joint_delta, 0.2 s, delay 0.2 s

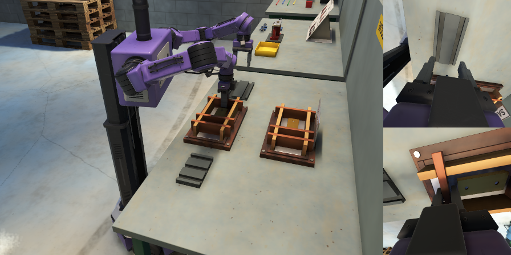R joints 114 8 65 102 -48 -77 116, 399 43 57, 0 0 -100, -17 -98 0, 22. L joints 66 60 132 112 -33 -149 -173, 462 283 162, 0 0 -100, 98 -17 0, 60. Torso joints 725. Base. Camera 498 -1256 765, -17 82 -55, 98 18 -3

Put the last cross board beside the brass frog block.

R520504511499532478499511 B500500500
